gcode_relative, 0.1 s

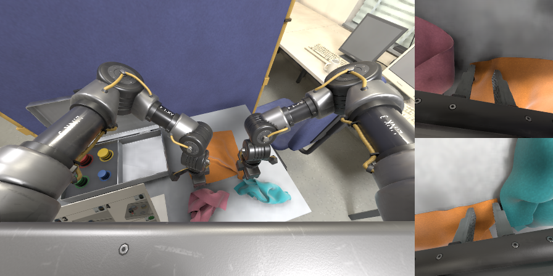R 376 -160 14, 0 0 -100, -98 -21 0, 30. L 347 37 13, 0 0 -100, 98 21 0, 30. Base. Head 0 56. Camera 120 0 670, 56 0 -83, 0 -100 0

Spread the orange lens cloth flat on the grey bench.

T2 G91 G1 X-1.6 Y2.7 Z-0.1 A0.0 B0.0 C0.0 S30.5
